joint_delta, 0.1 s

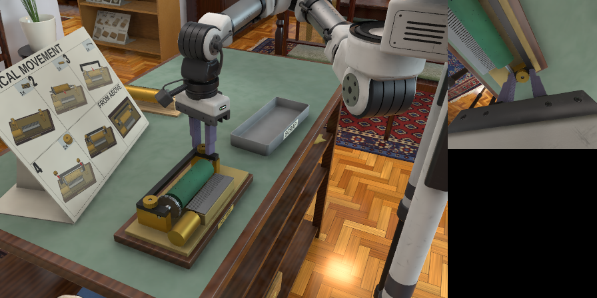R joints 51 108 -84 135 -73 82 9, 552 107 934, 0 -1 -100, 97 -26 0, 30. Torso joints 605. Base. Camera 172 767 1391, 38 -76 -52, -89 -45 0

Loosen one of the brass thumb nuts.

R502503500503499494795500 T501 B500500500
